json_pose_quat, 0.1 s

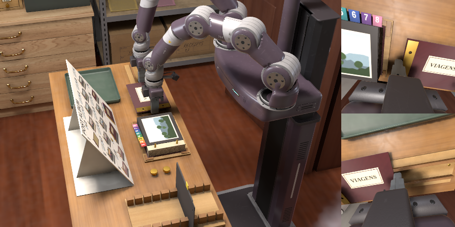R 373 -355 888, 0 0 -100, -6 -100 0, 0. L 384 -141 888, 0 2 -100, -6 -100 -2, 0. Base. Camera 842 1343 2129, -26 -73 -63, -95 32 2
{"right": {"position": [0.373, -0.355, 0.888], "rotation": [0.001, -1.000, 0.028, -0.002], "gripper": 0.000}, "left": {"position": [0.384, -0.141, 0.888], "rotation": [0.009, -0.999, 0.031, 0.002], "gripper": 0.000}, "base": [0.000, 0.000, 0.000]}

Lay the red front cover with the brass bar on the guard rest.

{"right": {"position": [0.373, -0.352, 0.887], "rotation": [0.005, -1.000, 0.028, 0.000]}, "left": {"position": [0.385, -0.144, 0.888], "rotation": [0.004, -0.999, 0.032, 0.000], "gripper": 0.003}}
